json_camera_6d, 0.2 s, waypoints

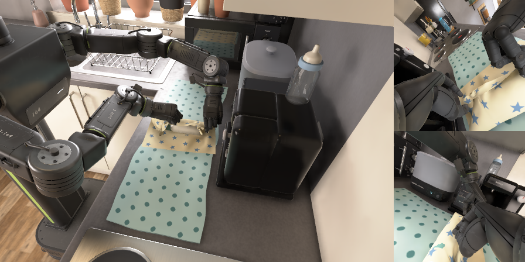R -72 -45 840, 35 43 83, 94 -13 -33, 0, tips 18 36 68, 15 37 103, 5 37 63, -9 33 56, -19 32 50. L 36 -14 815, -3 72 69, 8 -69 72, 9, tips 12 -24 104, 13 -55 105, 5 -36 63, -8 -34 55, -17 -33 50. Camera 615, 3 -72 -69
{"right": {"position": [-0.072, -0.045, 0.840], "rotation": [0.029, -0.895, 0.445, 0.936, -0.133, -0.327], "gripper": 0.000, "thumb": [0.018, 0.036, 0.068], "index": [0.015, 0.037, 0.103], "middle": [0.005, 0.037, 0.063], "ring": [-0.009, 0.033, 0.056], "little": [-0.019, 0.032, 0.050]}, "left": {"position": [0.036, -0.014, 0.815], "rotation": [-0.997, -0.075, 0.033, 0.075, -0.686, 0.724], "gripper": 0.009, "thumb": [0.012, -0.024, 0.104], "index": [0.013, -0.055, 0.105], "middle": [0.005, -0.036, 0.063], "ring": [-0.008, -0.034, 0.055], "little": [-0.017, -0.033, 0.050]}}

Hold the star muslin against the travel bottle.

{"right": {"position": [-0.072, -0.044, 0.840], "rotation": [0.028, -0.895, 0.445, 0.936, -0.133, -0.326], "gripper": 0.000, "thumb": [0.018, 0.037, 0.067], "index": [0.015, 0.038, 0.104], "middle": [0.005, 0.036, 0.063], "ring": [-0.009, 0.033, 0.056], "little": [-0.018, 0.032, 0.050]}, "left": {"position": [0.037, -0.004, 0.825], "rotation": [-0.996, -0.076, 0.035, 0.078, -0.688, 0.721], "gripper": 0.009, "thumb": [0.012, -0.024, 0.104], "index": [0.013, -0.055, 0.105], "middle": [0.006, -0.036, 0.062], "ring": [-0.008, -0.034, 0.055], "little": [-0.017, -0.032, 0.050]}}
